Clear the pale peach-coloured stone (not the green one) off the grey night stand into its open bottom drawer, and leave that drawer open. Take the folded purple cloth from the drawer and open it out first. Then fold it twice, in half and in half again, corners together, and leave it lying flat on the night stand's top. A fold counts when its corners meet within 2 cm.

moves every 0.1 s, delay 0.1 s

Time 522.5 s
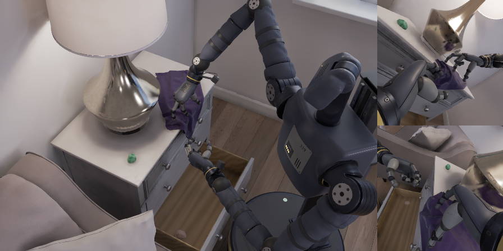C549 R502807532506599488425496434092t509470614i520550623m504606626r490540566l479539560e568704569 L515816499514503599599507486044t515483624i524423625m506424625r490459566l478461560e574814381

hold
hold
Rt500501501i500509502m500510498
Rt501509505i500506500m500514496
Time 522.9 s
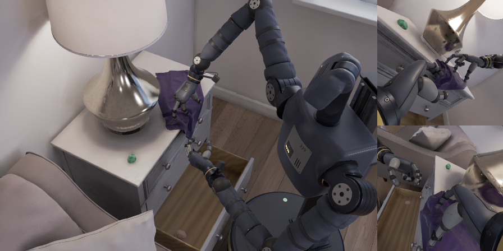C549 R502807532506599488425497434093t509471614i520550623m504606626r490540566l479539560e568704569 L515816499514503599599507486044t515483624i524423625m506424625r490459566l478461560e574814381

Rt502518508i499510502m500514495
Rt503518506i499514503m500514494
Rt504525506i500514503m500513494
Rt504530505i501514502m500510496
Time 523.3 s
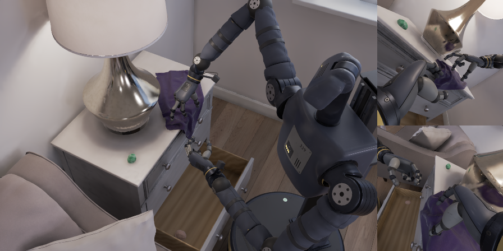C549 R502807532506599488425497434090t511491623i520565626m504625619r490540566l479539560e568704569 L515816499514503599599507486044t515483624i524423625m506424625r490459566l478461560e574814381

Rt503528503i501514501m500507497
Rt503528500i501514501m500505498
Rt503524498i501514500m500505498
Ri501514499m500504498
